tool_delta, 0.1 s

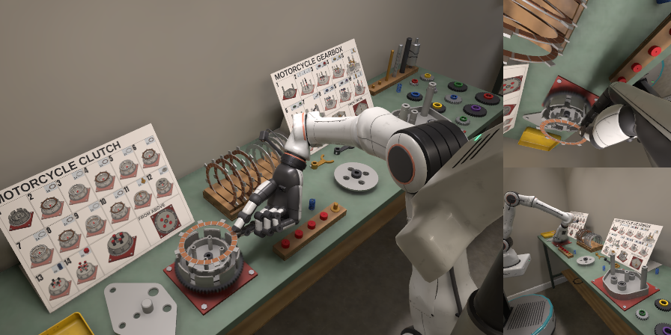R -34 758 711, -73 14 -67, 26 96 -8, 0, tips 21 59 176, 23 76 178, 9 65 89, -15 61 79, -31 59 72. Base. Camera 1727, -1 63 78, 100 1 0

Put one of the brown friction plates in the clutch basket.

R500501500500500500501t506529488i506469486m500500500r500500500l501500500 B500500500
